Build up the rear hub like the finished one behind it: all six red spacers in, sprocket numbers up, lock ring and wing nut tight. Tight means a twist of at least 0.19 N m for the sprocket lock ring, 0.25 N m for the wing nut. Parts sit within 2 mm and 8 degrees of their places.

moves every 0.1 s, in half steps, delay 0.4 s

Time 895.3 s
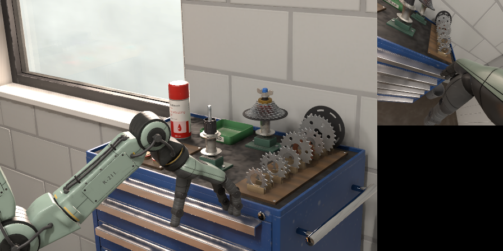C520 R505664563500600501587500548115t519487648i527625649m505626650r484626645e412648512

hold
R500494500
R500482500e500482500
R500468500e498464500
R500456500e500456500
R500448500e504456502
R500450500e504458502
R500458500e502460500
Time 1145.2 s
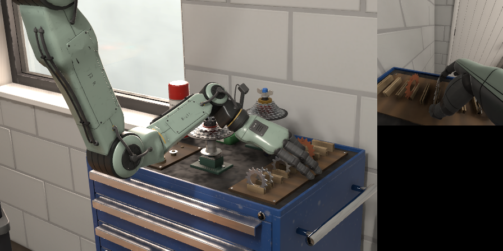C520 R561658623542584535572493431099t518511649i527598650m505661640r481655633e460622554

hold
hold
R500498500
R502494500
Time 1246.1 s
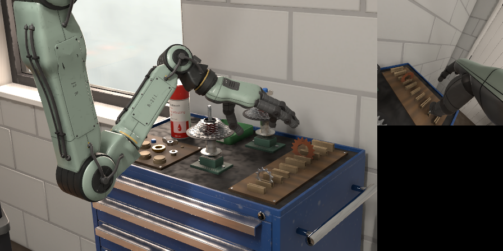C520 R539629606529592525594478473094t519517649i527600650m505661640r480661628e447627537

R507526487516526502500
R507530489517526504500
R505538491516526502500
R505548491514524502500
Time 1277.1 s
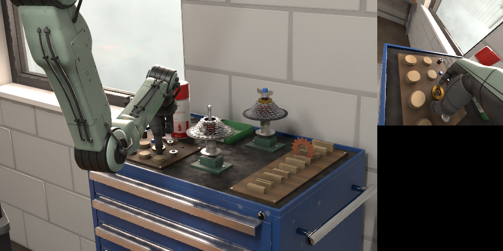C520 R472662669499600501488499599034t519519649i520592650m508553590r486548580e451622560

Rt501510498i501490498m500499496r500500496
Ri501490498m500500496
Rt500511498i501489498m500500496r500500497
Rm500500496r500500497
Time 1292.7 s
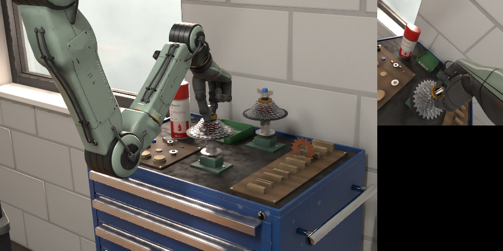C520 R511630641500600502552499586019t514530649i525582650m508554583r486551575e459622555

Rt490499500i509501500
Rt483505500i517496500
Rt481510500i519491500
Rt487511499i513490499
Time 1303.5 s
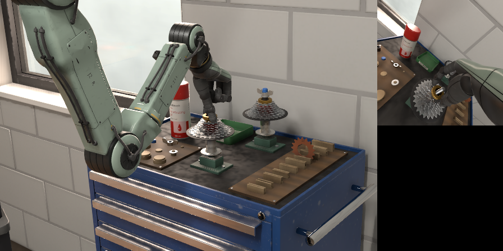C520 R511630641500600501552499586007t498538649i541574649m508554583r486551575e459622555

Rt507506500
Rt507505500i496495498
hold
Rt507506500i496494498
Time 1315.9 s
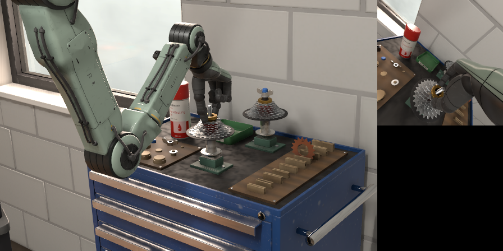C520 R511630640500600501552499586024t519527649i520587650m508553584r486549575e459622555

Rt496510499i503491499
Rt505510500i497491498
Rt508509501i494491498
Rt508505501i495494499
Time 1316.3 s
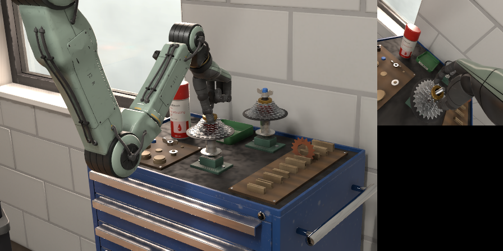C520 R511630641500600501552499586013t497534648i542579650m508553584r486549575e459622555

Rt509504501i495496499
Rt510503500i494496498
Rt512503500i493497498
Rt513503499i491497498
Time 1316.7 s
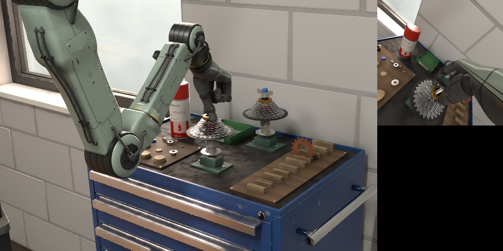C520 R511630640500600501552499586005t498540649i540574649m508553584r486549575e459622555

Rt514504498i490497498
Rt514505498i490495498
Rt513507498i492494498
Rt511509498i495493498
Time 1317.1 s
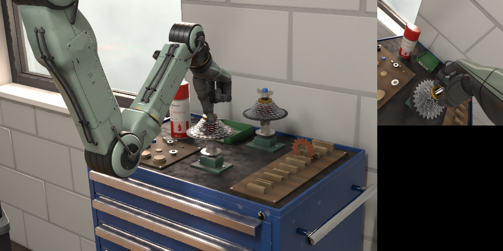C520 R511630641500600501552499586012t503535649i535578650m508553584r486549575e459622555

Rt505499500i497502500
Rt503497500i499505500
Rt501496500i500505500
Rt494498500i506503500
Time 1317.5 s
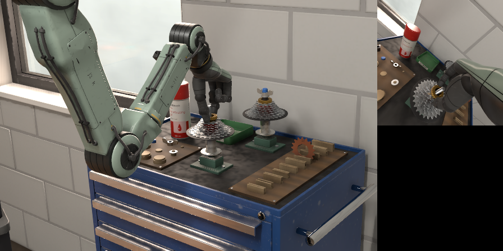C520 R511630640500600501552499586020t516529649i521583649m508553584r486549575e459622555

Rt485502500i514498500
Rt480508500i519492500
Rt483511499i516490500
Rt493511499i507490500
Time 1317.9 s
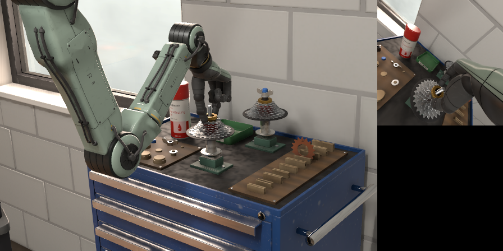C520 R511630641500600501552499586026t517526649i522588649m508553584r486549575e459622555

Rt502511500i498491499
Rt508510500i494490498
Rt509506501
Ri495495499
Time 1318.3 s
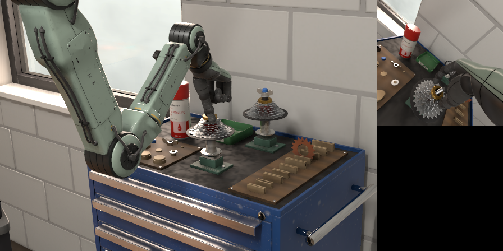C520 R511630641500600501552499586011t495536648i543578650m508553584r486549575e459622555

Rt509504501i494496499
Rt511503500i493497499
Rt513503499i492497498
Rt515503499i491497498
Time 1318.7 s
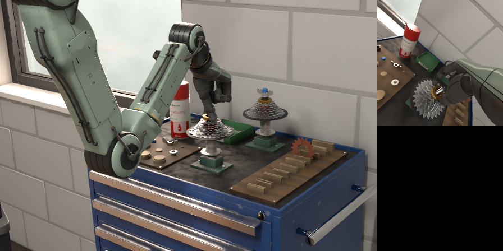C520 R511630640500600501552499586005t499539649i540574649m508553584r486549575e459622555

Rt515505499i491496498
Rt514507498i491494498
Rt512508498i493493498
Rt506500500i495501500
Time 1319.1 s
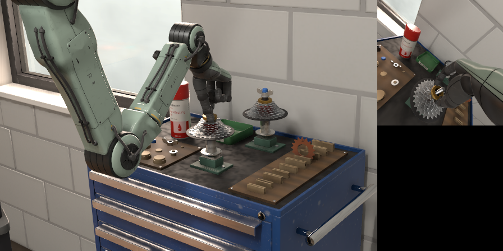C520 R511630641500600501552499586015t506533649i531580650m508553584r486549575e459622555

Rt504498500i498504500
Rt502496500i499505500
Rt498497500i503503500
Rt489500500i511500500
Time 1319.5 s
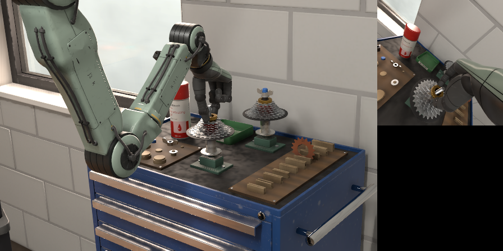C520 R511630640500600501552499586020t517529649i521583650m508553584r486549575e459622555

Rt481506500i518494500
Rt481511499i518490500
Rt489511498i511490499
Rt499511499i502491499
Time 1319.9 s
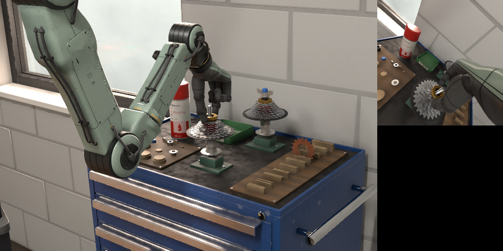C520 R511630641500600501552499586026t514526650i525588650m508553584r486549575e459622555

Rt506510500i496491498
Rt508509501i494491499
Rt508505501i495495499
Rt509504501i495496499
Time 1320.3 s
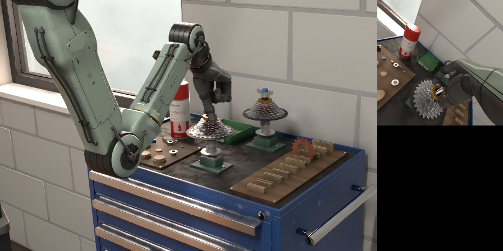C520 R511630641500600501552499586010t496536648i543577650m508553584r486549575e459622555

R500502500t510503500i493497498
Rt512503499i492497498
Rt513503499i491497498
Rt514504498i491496498
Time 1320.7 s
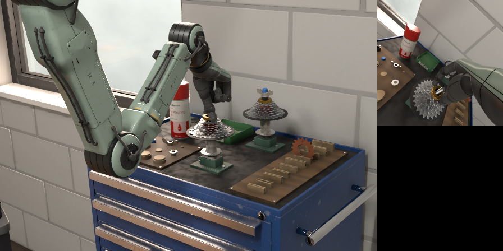C520 R511629640500600501552499586006t499539649i539574650m508553584r486549575e459622555

Rt514506498i491495498
Rt513508498i492494498
Rt511509498
Rt505499500i497503500
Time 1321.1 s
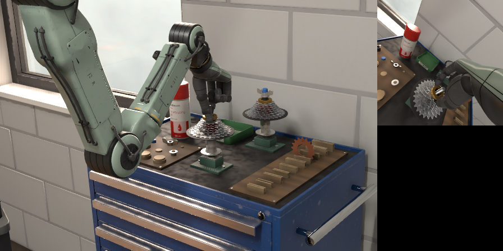C520 R511630641500600501552499586015t506533649i531580650m508553584r486549575e459622555

Rt502496500i499505500
Rt500496500i501505500
Rt492498500i508502500
Rt484504500i516497500
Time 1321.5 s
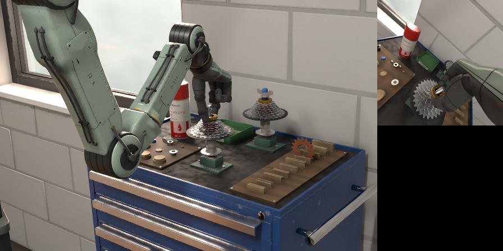C520 R511630640500600501552499586020t518529649i521583649m508553584r486549575e459622555

Rt480509500i519491500
Rt485511499i514489500
Rt495510499i505490500
Rt504511500i497491499
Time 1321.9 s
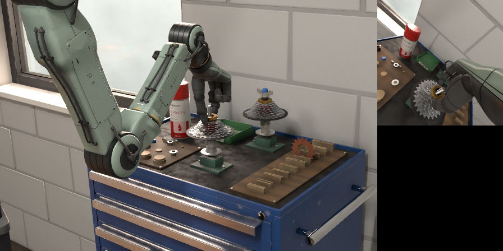C520 R511630641500600501552499586026t514526649i526588650m508553584r486549575e458622555

Rt508510500i494491498
Rt508506501i495494499
Rt508505501i495495499
Rt509504500i494496498
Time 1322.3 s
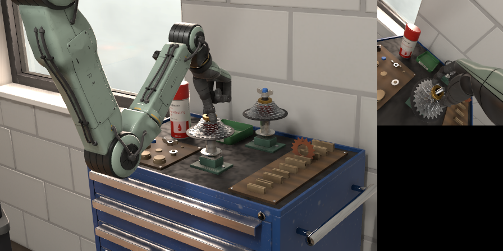C520 R511630640500600501552499586008t497538649i542575650m508553584r486549575e459622555

Rt511503500i493497498
Rt513503499i491497498
Rt514504499i490497498
Rt514505498i490495498
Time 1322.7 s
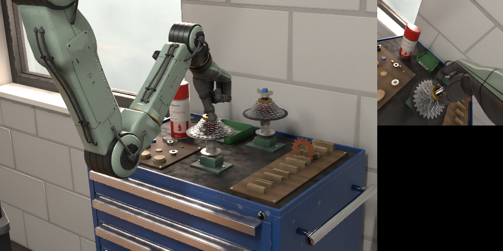C520 R511630640500600501552499586007t499538649i539575650m508553584r486549575e459622555

Rt514507498i492494498
Rt511509498i494493498
Rt505500500i496502500
Rt502497500i498504500
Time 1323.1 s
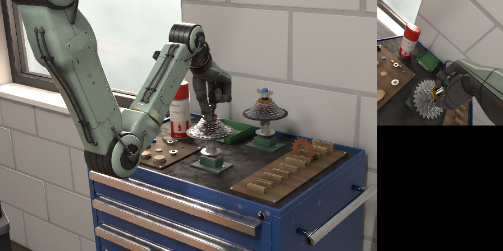C520 R511630641500600501552499586018t510531649i527582650m508553584r486549575e459622555

Rt502496499i500505500
Rt496497500i504503500
Rt487501500i513499500
Rt480507500i518493500
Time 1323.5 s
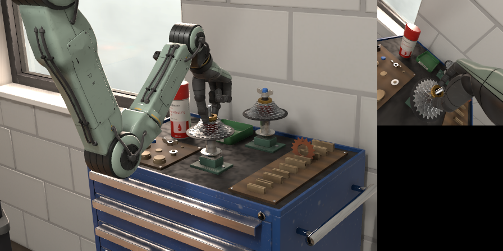C520 R511630640500600501552499586022t518528649i520585650m508553584r486549575e458622555

Rt482511499i517490500
R500500500t491511499i509490500
Rt501511500i500491499
Rt507510500i495490498
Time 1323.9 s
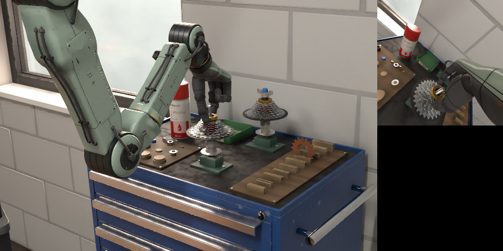C520 R511630641500600501552499586025t509526649i530587650m508553584r486549575e458622555

Rt507509500i494491498
Rt508505501i495495499
Rt509504501i495496499
Rt511503500i494497498
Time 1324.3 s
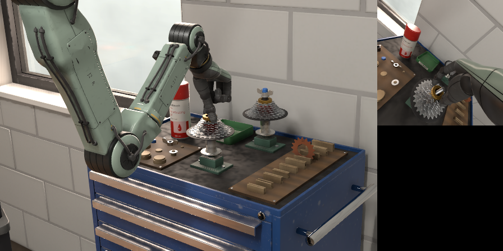C520 R511630641500600501552499586006t497539649i541574649m508554584r486549575e459622555

Rt512503499i492497498
Rt514503499i491497498
Rt514505498i490496498
Rt514506498i491495498
